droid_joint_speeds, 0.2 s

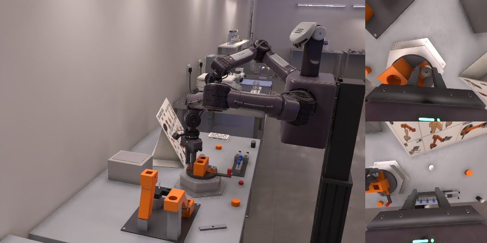R joints 125 23 -118 100 -72 29 -23, 486 -98 1042, 0 0 -100, 10 -99 0, 46. L joints 100 30 -112 93 -72 7 25, 503 135 903, 0 0 -100, 79 -61 0, 32. Torso joints 732. Base. Camera 43 1473 1525, 34 -90 -29, -93 -36 4

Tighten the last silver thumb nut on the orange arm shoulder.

[0.00, 0.00, 0.00, 0.00, 0.00, 0.00, 0.00, 0.58, 0.01, 0.00, 0.00, 0.00, -0.01, 0.00, 0.01, 0.79, 0.000, 0.000, 0.000, 0.00]
